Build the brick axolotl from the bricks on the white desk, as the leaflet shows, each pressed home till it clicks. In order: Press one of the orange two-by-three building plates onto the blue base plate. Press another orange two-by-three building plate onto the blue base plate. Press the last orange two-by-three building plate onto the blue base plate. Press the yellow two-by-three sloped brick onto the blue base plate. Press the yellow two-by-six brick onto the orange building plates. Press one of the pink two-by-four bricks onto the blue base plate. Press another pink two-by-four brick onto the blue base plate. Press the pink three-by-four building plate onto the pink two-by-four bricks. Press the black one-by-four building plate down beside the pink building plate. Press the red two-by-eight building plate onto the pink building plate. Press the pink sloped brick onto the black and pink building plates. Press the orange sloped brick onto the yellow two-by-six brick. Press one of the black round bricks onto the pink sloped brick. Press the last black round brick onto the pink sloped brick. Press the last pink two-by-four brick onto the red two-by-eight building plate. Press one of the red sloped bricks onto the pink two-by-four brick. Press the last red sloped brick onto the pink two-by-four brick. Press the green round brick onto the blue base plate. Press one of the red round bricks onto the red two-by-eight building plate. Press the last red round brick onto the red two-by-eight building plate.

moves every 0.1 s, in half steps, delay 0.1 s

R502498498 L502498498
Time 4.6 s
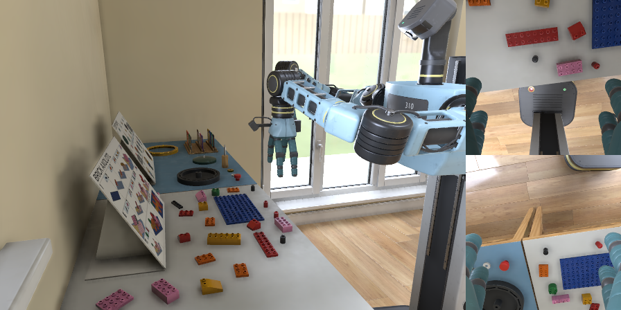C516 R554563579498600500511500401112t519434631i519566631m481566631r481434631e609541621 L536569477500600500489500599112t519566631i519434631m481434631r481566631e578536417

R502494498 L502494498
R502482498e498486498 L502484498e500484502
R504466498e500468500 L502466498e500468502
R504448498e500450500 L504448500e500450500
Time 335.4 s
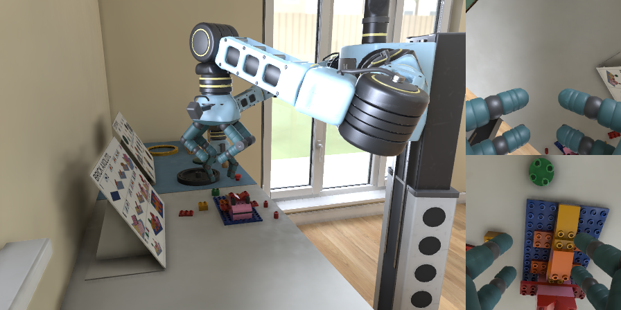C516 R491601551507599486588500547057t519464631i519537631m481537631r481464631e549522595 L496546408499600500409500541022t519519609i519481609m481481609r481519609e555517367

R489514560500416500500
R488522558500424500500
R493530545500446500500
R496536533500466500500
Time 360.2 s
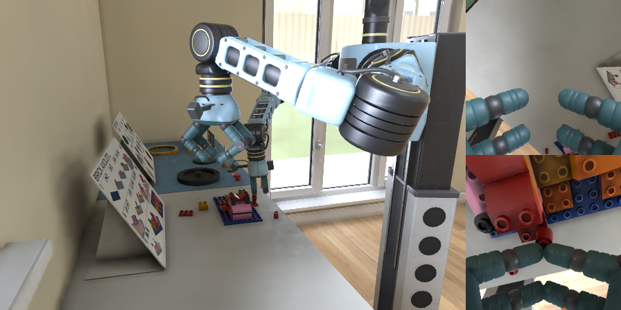C516 R525611524512599500503500600000t519492610i519508609m481506607r481494607e547528590 L496546408499600500409500541022t519519609i519481609m481481609r481519609e555517367

R500502500
hold
R500504500
R502504500
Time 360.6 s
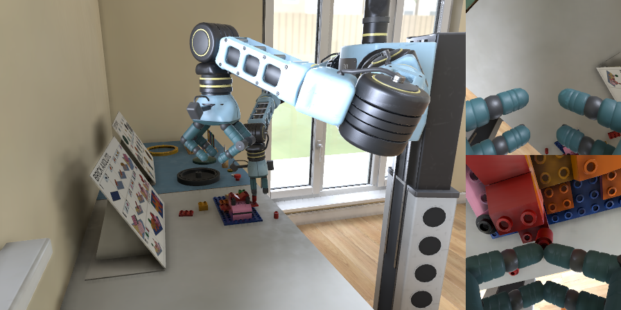C516 R525611524512599500503500600000t519493610i519508609m481506607r481494607e546528589 L497546408499600500409500541022t519519609i519481609m481481609r481519609e555517367

R504504500
hold
hold
R502506502
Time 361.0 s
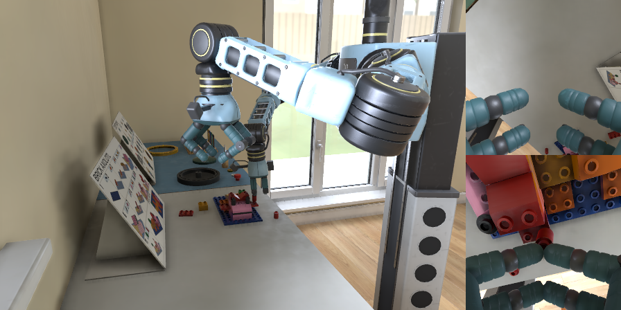C516 R525611524511599500503500600000t519493610i519508609m481506607r481494607e546528589 L496546408499600500409500541022t519519609i519481609m481481609r481519609e555517367

hold
hold
R502504500
hold
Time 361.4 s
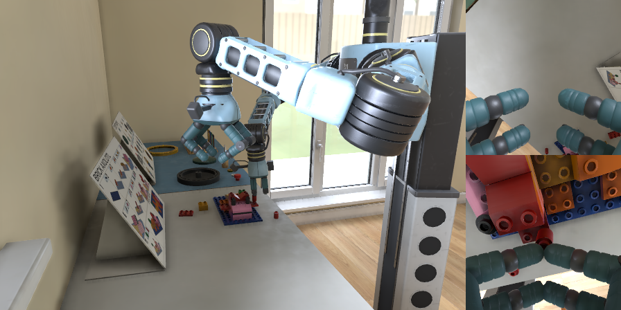C516 R525611524511599500503500600000t519493609i519508609m481506607r481494607e547528589 L497546408499600500409500541022t519519609i519481609m481481609r481519609e555517367

hold
R502502500
hold
R502500498
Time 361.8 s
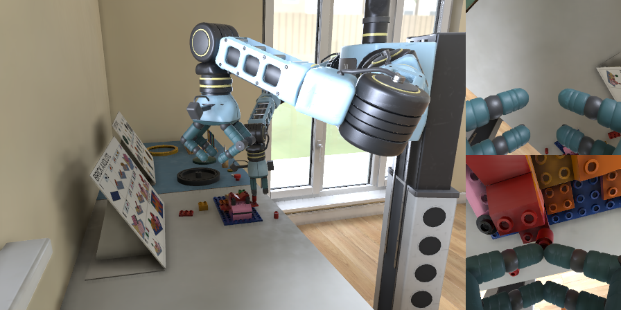C516 R525611524511599500503500600000t519493609i519508609m481506607r481494607e546528589 L496546408499600500409500541022t519519609i519481609m481481609r481519609e555517367

hold
R502502496t500506495i500492494
R500502496
R502502496
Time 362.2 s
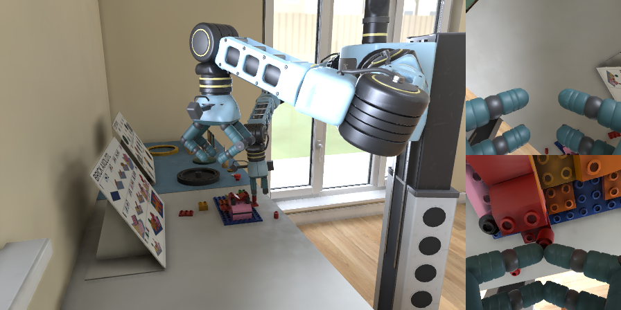C516 R525611523512599500503500600000t519493610i519508608m481506607r481494607e546528589 L496546408499600500409500541022t519519609i519481609m481481609r481519609e555517367

hold
R502502502
R503502506
hold
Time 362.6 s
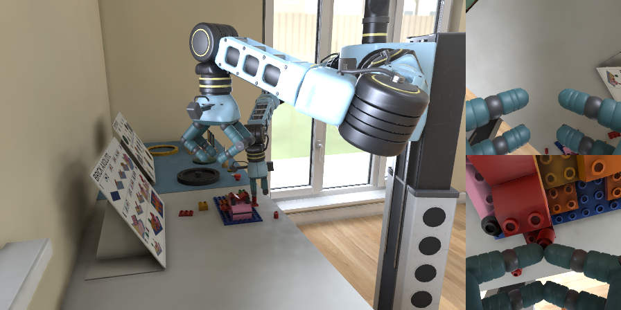C516 R525611523512599500503500600000t519493609i519508608m481506607r481494607e546528589 L496546408499600500409500541022t519519609i519481609m481481609r481519609e555517367

hold
hold
hold
R502506502t500507494i500489492m500493494r500508494
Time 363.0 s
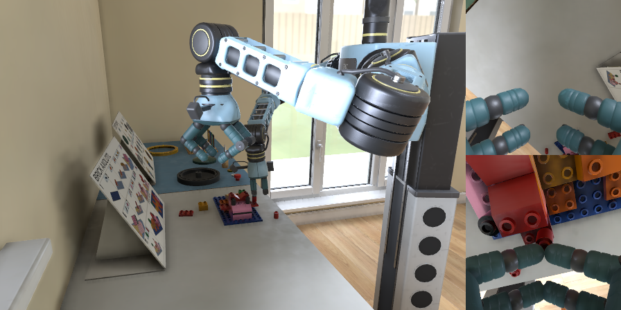C516 R525612524512599500503500600000t519493609i519509609m481506607r481494607e546528589 L496546408499600500409500541022t519519609i519481609m481481609r481519609e555517367

R502510502t500508494m500492494
R502514502
R502516502
R502514504
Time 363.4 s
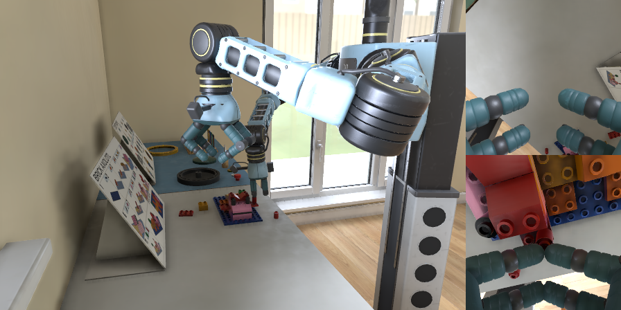C516 R525613524511599500503500600000t519493608i519509608m481506607r481495607e546529589 L497546408499600500409500541022t519519609i519481609m481481609r481519609e555517367

hold
R502512502
R502512500
R504512502
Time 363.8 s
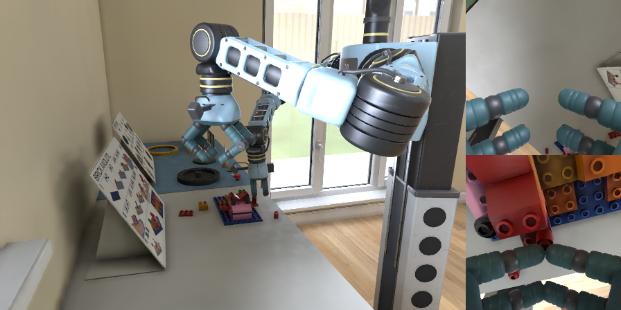C516 R525613524511599500503500600000t519494608i519510608m481506607r481495607e546529589 L497546408499600500409500541022t519519609i519481609m481481609r481519609e555517367

hold
R504512504
R502512504
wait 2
R502506502
R502502502
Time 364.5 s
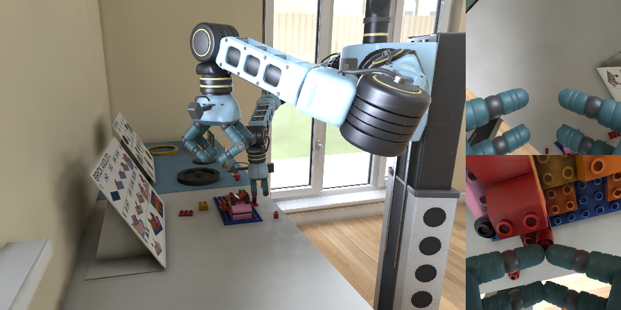C516 R525613524510599500503500600000t519494608i519510608m481506607r481495607e546529589 L497546408499600500409500541022t519519609i519481609m481481609r481519609e555517367

R502498502
R502498502
R502498502
hold
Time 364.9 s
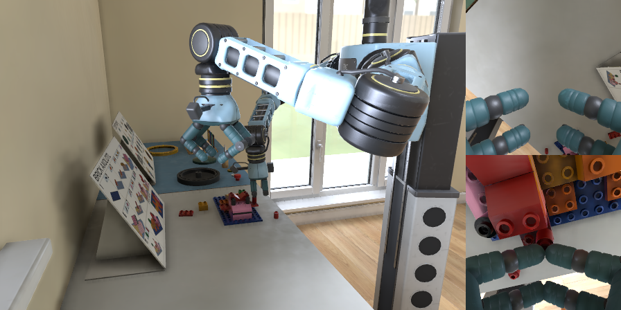C516 R525612524512599500503500600000t519493609i519509609m481506607r481495607e546529589 L496546408499600500409500541022t519519609i519481609m481481609r481519609e555517367

hold
R502498502t500504497i500494496m500496497r500504497
Rt500500499i500500499m500499500r500499500
R502492502t500498500i500502500m500502500r500498500
R502484502
R502468502t500498500m500502499r500499499
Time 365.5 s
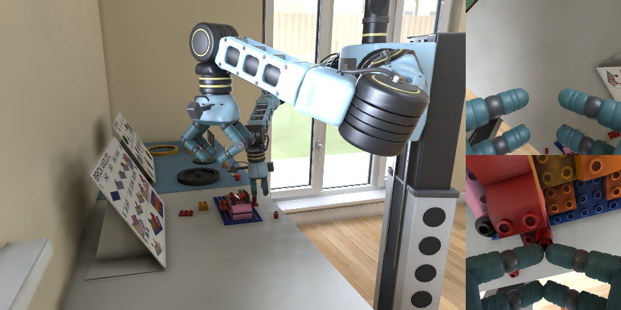C516 R525611524512599500503500600002t519492609i519510609m481507608r481493608e546528589 L496546408499600500409500541022t519519609i519481609m481481609r481519609e555517367

R502454500t500498500i500499500m500502500r500498500
R502450500i500499500m500502501r500498501
R502454500t500494500i500505500m500507501r500493501
R504454498500504500500t500488500i500512500m500513501r500487501
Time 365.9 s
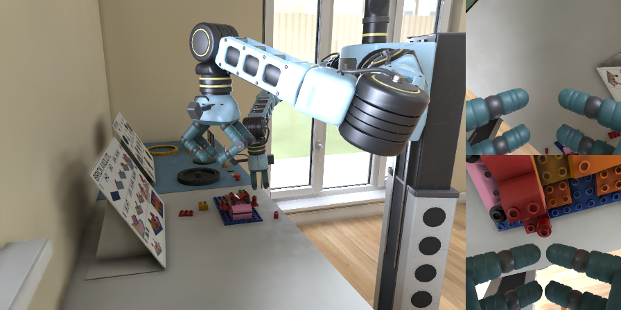C516 R525604524511599500503500600005t519489609i519511609m481510608r481490608e547525591 L496546408500600500409500541022t519519609i519481609m481481609r481519609e555517367

R507452495500510500500m500512501r500488501e499478506
R515460486500528502500e498484504
R522476479500550502500e498494500
R525496473500570504500
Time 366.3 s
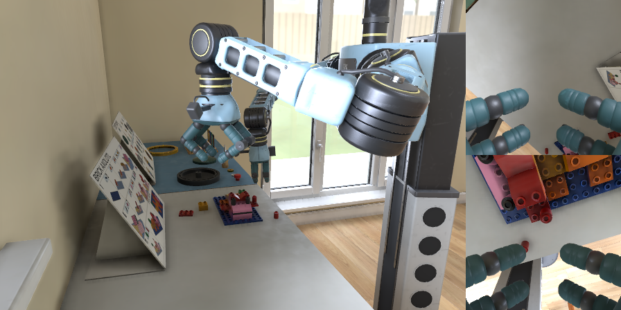C516 R527597522510599498516500599027t519479609i519522609m481521609r481479609e547523592 L496546408500600500409500541022t519519609i519481609m481481609r481519609e555517367

R527510473500582504500
R527518471503588506500
R525520473503590506500
R525518471505592506500
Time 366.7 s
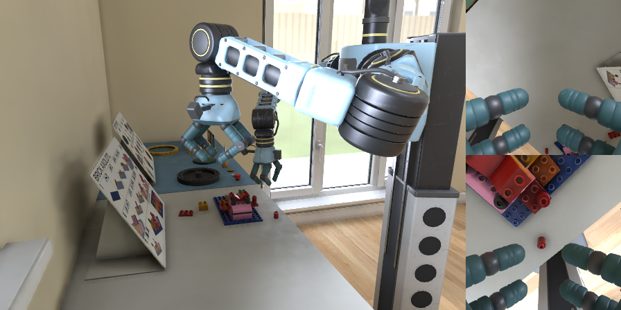C516 R531600517506600496561500580027t519478609i519522609m481522609r481478609e547526590 L496546408500600500409500541022t519519609i519481609m481481609r481519609e555517367

R523518471504592504500
R525518471504592504500
R525520471504590504500
R523524473504584502500
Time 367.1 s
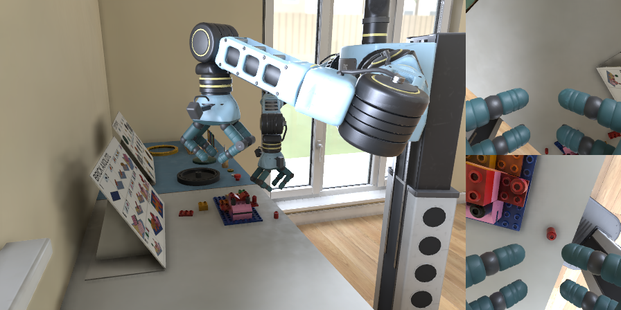C516 R535603513501600497592500538027t519478609i519522609m481522609r481478609e546533587 L496546408499600500409500541022t519519609i519481609m481481609r481519609e555517367

R521528473504574502500e495534470
R516536480504554502500e495528474
R513538487502532502500
R509530495500514500500
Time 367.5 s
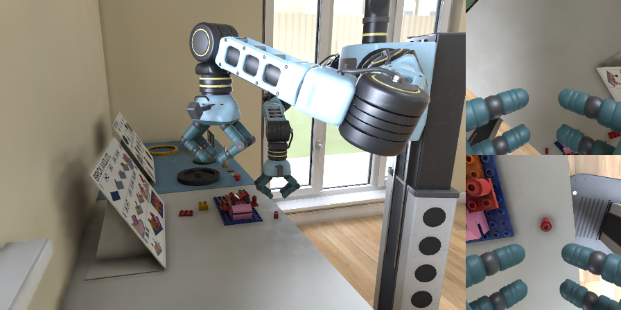C516 R538608509500600499600500504027t519478609i519522609m481522609r481478609e545538582 L496546408500600500409500541022t519519609i519481609m481481609r481519609e555517367

R506516499
hold
hold
hold
R500512502t500510500i500490500m500490500r500510500
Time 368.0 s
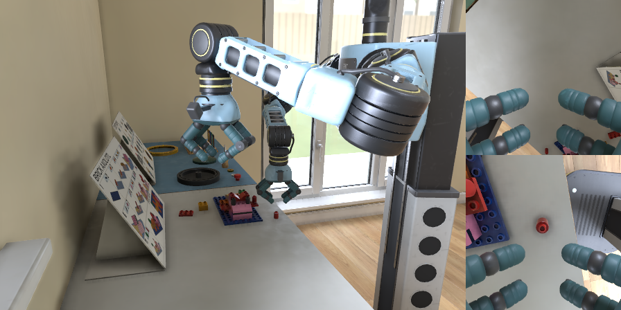C516 R539610508500600499600500502027t519478609i519522609m481522609r481478609e546539582 L496546408499600500409500541022t519519609i519481609m481481609r481519609e555517367

R500528502t500501500i500497499m500497499r500503499
R500542502t500503500i500496500m500496500r500504500
R500548500t500505500i500495500m500495500r500505500
R500546500t500505500i500496500m500495500r500505500
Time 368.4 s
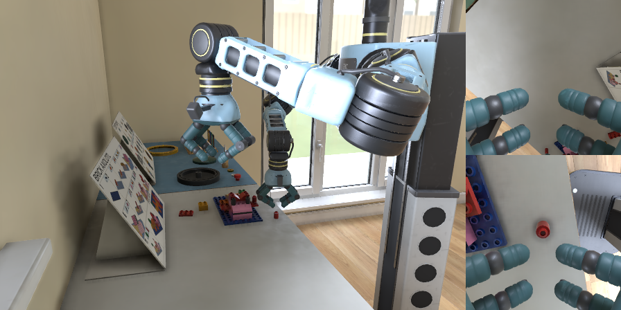C516 R538616508500600499600500502016t519484609i519516609m481516609r481484609e546541581 L496546408499600500409500541022t519519609i519481609m481481609r481519609e555517367

R502540502t500505500i500495500m500495500r500505500
R502528502t500501499i500498499m500498499r500502499
R502518502t500502499i500497498m500497498r500503498
R502510500t500505500i500496500m500495500r500505500
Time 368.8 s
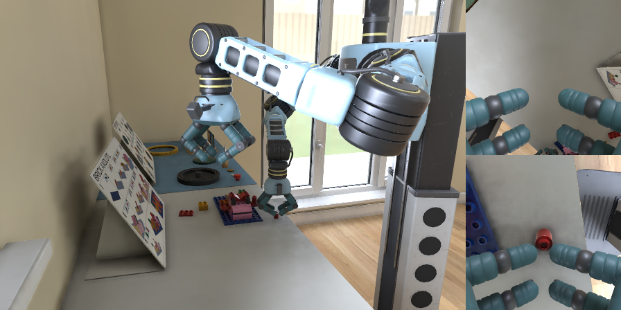C516 R538622508500600499600500502008t519488608i519512608m481512608r481488608e547544580 L496546408499600500409500541022t519519609i519481609m481481609r481519609e555517367

R500506500t500504501i500496501m500496501
R500506500t500504501m500496501r500504501
Rt500505501i500496501m500496501r500504501
R500504502t500500499i500499500m500499500r500501500
